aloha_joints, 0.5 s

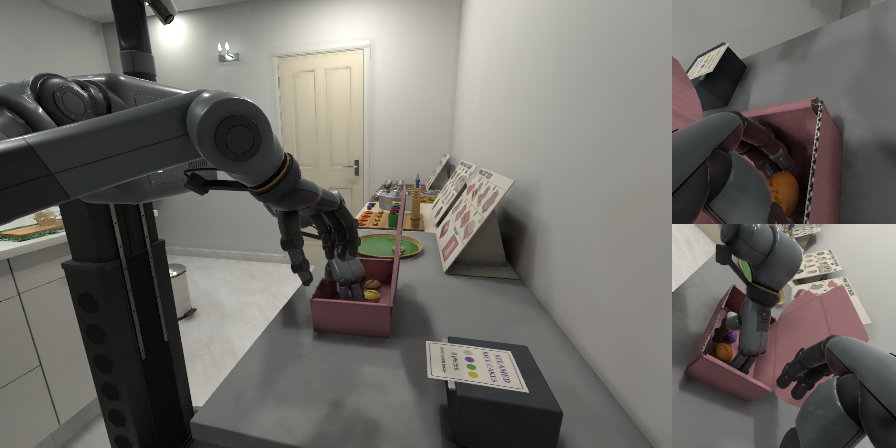R joints 13 65 -9 124 86 -65 -38, 517 -218 196, 23 4 -97, 29 95 10, 62, tips 16 7 124, 27 86 125, 6 86 125, -16 86 121. L joints 27 22 -51 102 29 -67 11, 505 -43 22, -5 6 -100, -63 77 7, 48, tips 16 -14 123, 26 -78 125, 6 -80 125, -13 -41 61. Torso joints 739. Base. Camera 638 -622 362, -23 94 -25, 97 23 -2
[0.476, 0.382, -0.895, 1.782, 0.507, -1.171, 0.200, 0.50, 0.016, -0.014, 0.123, 0.026, -0.078, 0.125, 0.006, -0.080, 0.125, -0.013, -0.041, 0.061, 0.224, 1.132, -0.166, 2.172, 1.509, -1.126, -0.659, 0.65, 0.016, 0.007, 0.124, 0.027, 0.086, 0.125, 0.006, 0.086, 0.125, -0.016, 0.086, 0.121, 0.739, 0.000, 0.000, 0.000]

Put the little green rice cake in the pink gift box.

[0.512, 0.396, -0.851, 1.872, 0.548, -1.277, 0.221, 0.51, 0.016, -0.014, 0.123, 0.027, -0.079, 0.125, 0.006, -0.080, 0.125, -0.013, -0.040, 0.066, 0.224, 1.132, -0.166, 2.171, 1.509, -1.126, -0.659, 0.65, 0.017, 0.008, 0.124, 0.027, 0.086, 0.125, 0.006, 0.085, 0.125, -0.016, 0.086, 0.121, 0.739, 0.000, 0.000, 0.000]
